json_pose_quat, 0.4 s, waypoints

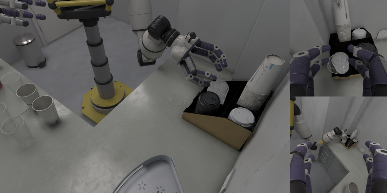R 567 -116 425, 4 96 -27, 92 7 37, 202, tips 29 -117 235, 29 116 235, -29 116 235, -29 -116 235. L 764 645 176, 62 69 -37, 67 -72 -20, 64, tips 29 47 234, 29 -43 233, -29 -53 235, -29 53 234. Camera 1418 259 813, -65 6 -76, 11 99 -2
{"right": {"position": [0.567, -0.116, 0.425], "rotation": [0.325, -0.453, -0.655, -0.511], "gripper": 0.202, "thumb": [0.029, -0.117, 0.235], "index": [0.029, 0.116, 0.235], "middle": [-0.029, 0.116, 0.235], "ring": [-0.029, -0.116, 0.235]}, "left": {"position": [0.764, 0.645, 0.176], "rotation": [0.280, -0.790, -0.252, -0.484], "gripper": 0.064, "thumb": [0.029, 0.047, 0.234], "index": [0.029, -0.043, 0.233], "middle": [-0.029, -0.053, 0.235], "ring": [-0.029, 0.053, 0.234]}}

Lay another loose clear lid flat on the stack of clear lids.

{"left": {"position": [0.793, 0.668, 0.168], "rotation": [0.274, -0.788, -0.253, -0.490], "thumb": [0.029, 0.046, 0.234], "index": [0.029, -0.044, 0.233], "middle": [-0.029, -0.043, 0.233], "ring": [-0.029, 0.044, 0.233]}}
